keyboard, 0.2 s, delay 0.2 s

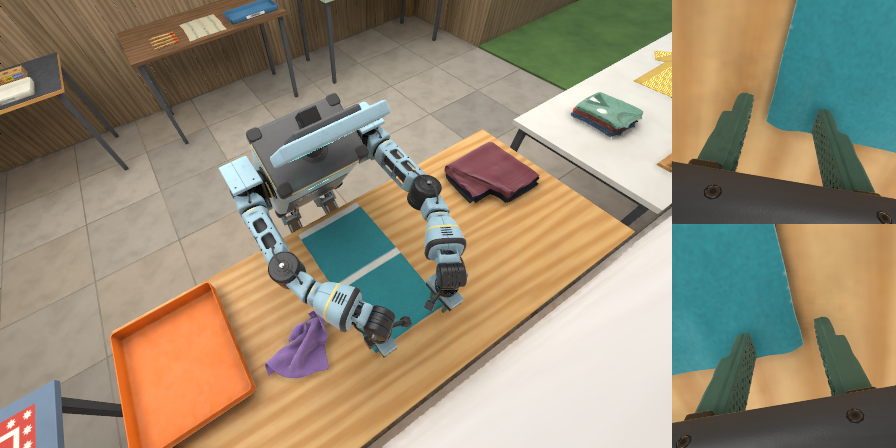R 53 1040 238, 2 100 -3, 52 -4 -85, 46. L 268 1041 370, 2 100 -3, -52 4 85, 46. Base. Camera 1874, -7 82 56, 100 8 0

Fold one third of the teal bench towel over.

R> a1 r12 s1 k1 L> d1 r11 w2
